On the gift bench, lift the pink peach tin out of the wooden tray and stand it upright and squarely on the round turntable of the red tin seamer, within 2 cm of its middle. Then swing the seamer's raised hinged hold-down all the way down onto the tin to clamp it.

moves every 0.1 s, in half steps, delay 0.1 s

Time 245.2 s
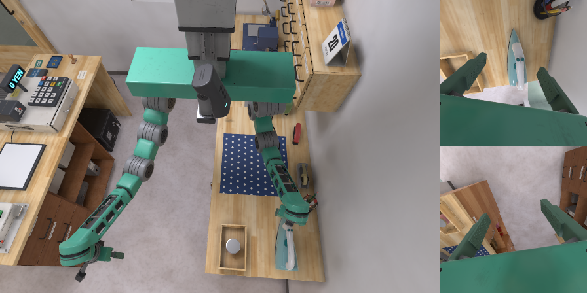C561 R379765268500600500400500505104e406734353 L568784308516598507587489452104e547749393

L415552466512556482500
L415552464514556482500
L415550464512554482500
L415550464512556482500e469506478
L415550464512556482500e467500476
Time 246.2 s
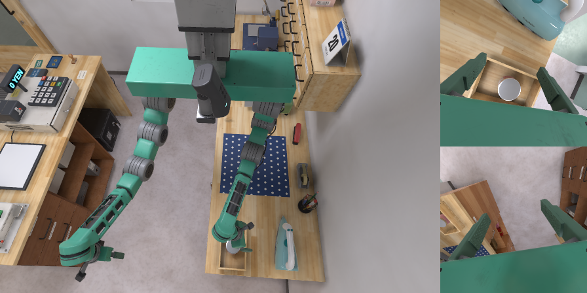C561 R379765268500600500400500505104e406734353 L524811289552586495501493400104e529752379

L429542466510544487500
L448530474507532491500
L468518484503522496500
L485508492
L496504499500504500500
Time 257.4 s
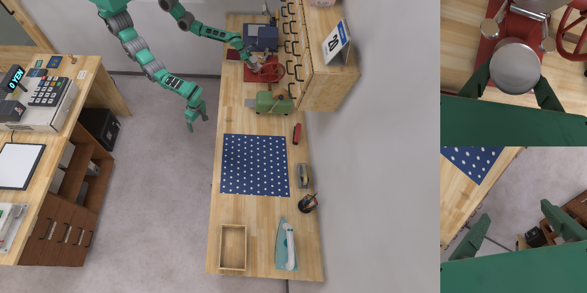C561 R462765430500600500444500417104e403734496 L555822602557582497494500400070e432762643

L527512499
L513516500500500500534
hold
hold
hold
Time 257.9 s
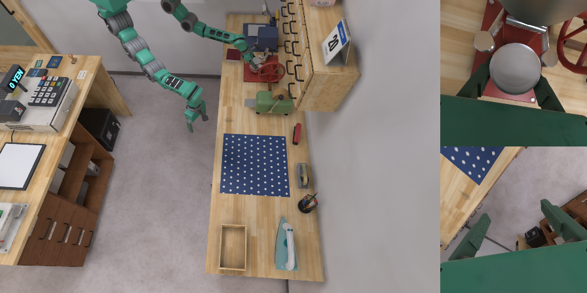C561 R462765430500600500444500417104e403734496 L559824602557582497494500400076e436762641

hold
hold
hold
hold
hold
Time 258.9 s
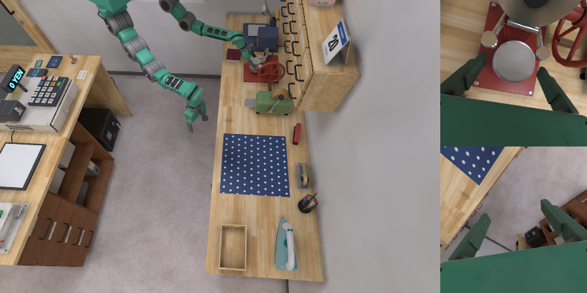C561 R462765430500600500444500417104e403734496 L554813602558582497494500400104e431761643

L504390499
L527390499
L549400497
L573424496
L582450494
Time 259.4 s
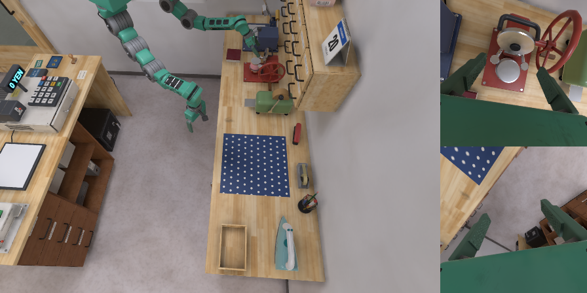C561 R462765430500600500444500417104e403734496 L563787602558582497494500400104e441755639

L570474496
L549488497
L523498500
L507498499
hold
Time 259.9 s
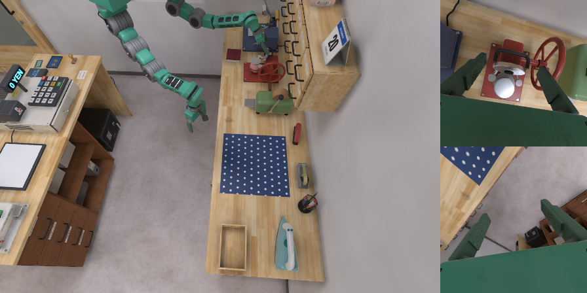C561 R462765430500600500444500417104e403734496 L574784601557582497494500400104e451751636

hold
L510518500
L521536501
L527546502
L528540501500500500480
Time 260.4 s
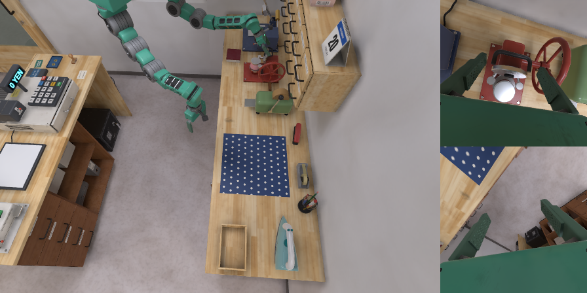C561 R462765430500600500444500417104e403734496 L578790601557582497494500400104e454752636

L526538500
L520528500
L510516500
hold
hold
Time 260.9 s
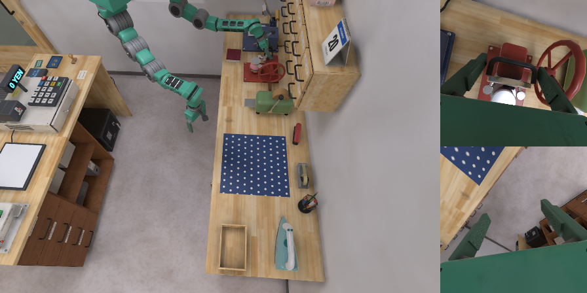C561 R462765430500600500444500417104e403734496 L582796601557582497494500400093e457752635

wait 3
L500500500500500500492
hold
hold
L493496501499500498500
L484492502499500496500
L471488502498500491500
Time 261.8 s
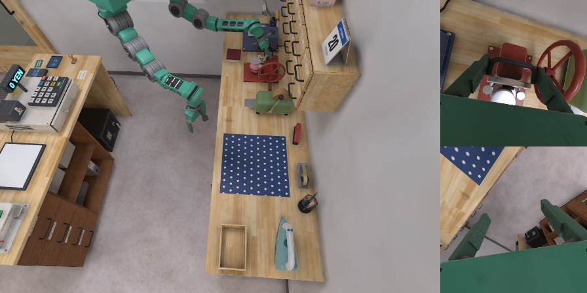C561 R462765430500600500444500417104e403734496 L581795601558581497494500400089e455753635

L464486503499500488500
L456488502499500486500
L451490503499500486500
L450494504499500486500
L450498504499500483500
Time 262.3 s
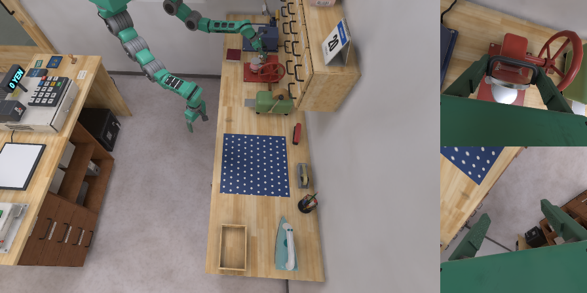C561 R462765430500600500444500417104e403734496 L570795602567574496494500400089e439759640

L451506503499500483505
L451510503499500486492
L457516503497500487500
L461520502499500486500
L468528502499502488500
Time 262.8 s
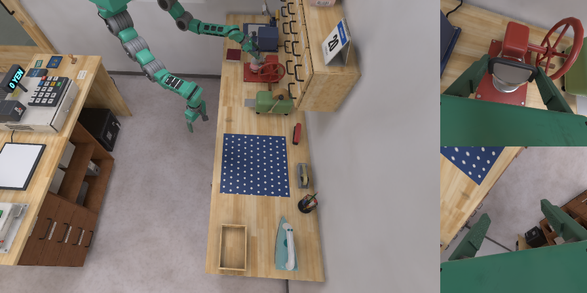C561 R462765430500600500444500417104e403734496 L559799603577564496495500400089e423763646

L476528501500500490500
L481524502499500493500
L483524501
L486518501500500497500
L488520501502500499515
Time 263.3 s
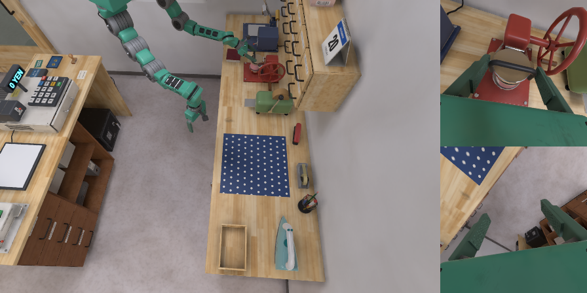C561 R462765430500600500444500417104e403734496 L555804603582557496495500400089e419765649

hold
L493508501
L493508501501500504500
hold
hold
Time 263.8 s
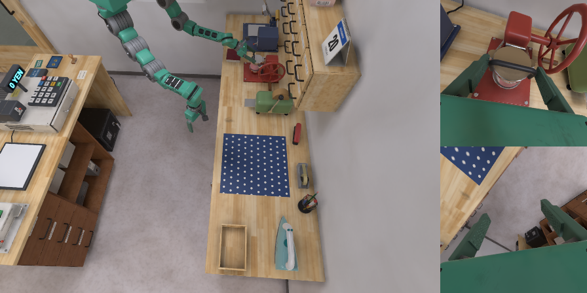C561 R462765430500600500444500417104e403734496 L554806603582557496495500400099e418765649

hold
hold
hold
hold
L488494501
L474484502
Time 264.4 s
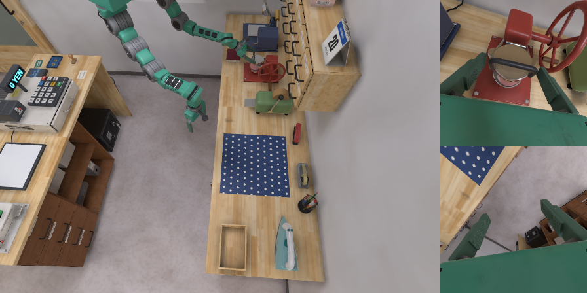C561 R462765430500600500444500417104e403734496 L553806603582557496495500400104e417765649

L452470504
L434458503
L420452504
L412448505
Re500498500 L415452505e447492549
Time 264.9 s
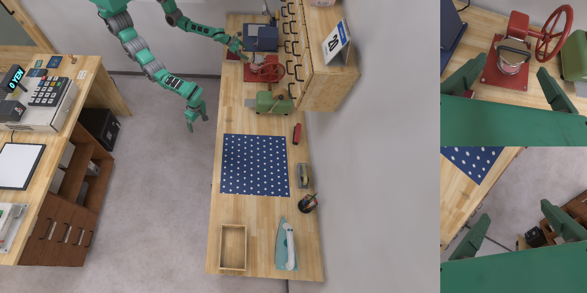C561 R462765430500600500444500417104e403734496 L535795604582557496495500400104e404761658

Re500496500 L424456506e456506547
L442468504
L461478502500500500500
L480490500
hold
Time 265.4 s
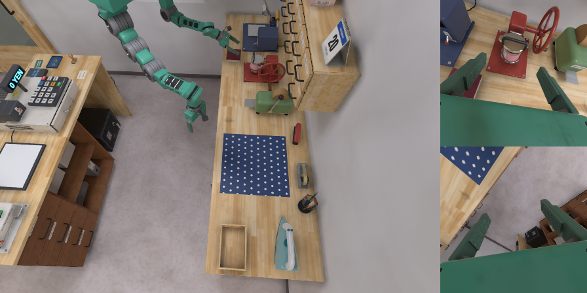C561 R462765430500600500444500417104e403733496 L522787605582557496495500400104e397760667

hold
hold
hold
hold
hold
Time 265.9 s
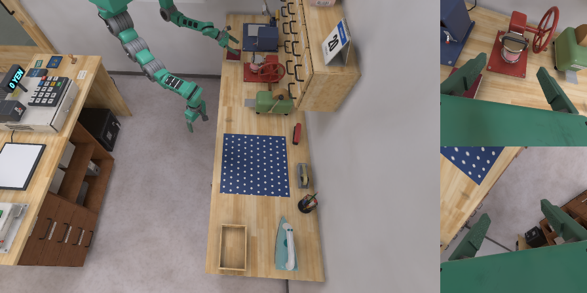C561 R462765430500600500444500417104e403733496 L522787605582557496495500400104e397760667

hold
hold
hold
hold
hold
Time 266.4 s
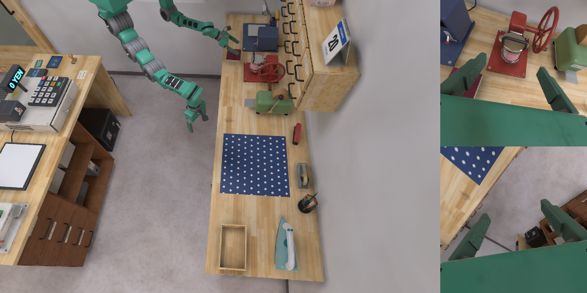C561 R462765430500600500444500417104e403733496 L522787605582557496495500400104e397760667

done
